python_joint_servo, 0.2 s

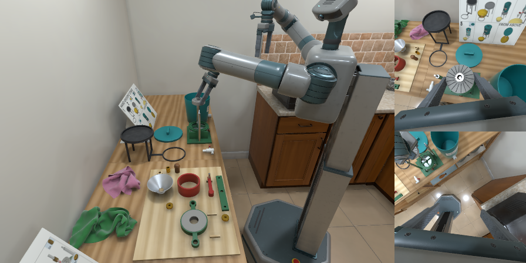R joints 122 55 -79 125 -53 108 -92, 395 -274 514, 0 0 -100, -19 -98 0, 128. L joints 100 3 -107 86 -103 92 -52, 682 6 258, 35 35 -87, 72 -70 1, 83. Torso joints 843. Base. Camera 93 1114 771, 41 -76 -51, -88 -47 -1
right.servo_j([2.124, 0.967, -1.387, 2.190, -0.924, 1.878, -1.597])
right.gripper.move(0.128)
left.servo_j([1.737, 0.058, -1.869, 1.493, -1.795, 1.601, -0.905])
left.gripper.move(0.083)
torso.move(0.843)
base.move(0.000, 0.000, 0.000)

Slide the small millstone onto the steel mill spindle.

left.servo_j([1.685, 0.047, -1.900, 1.481, -1.839, 1.569, -0.883])
left.gripper.move(0.073)
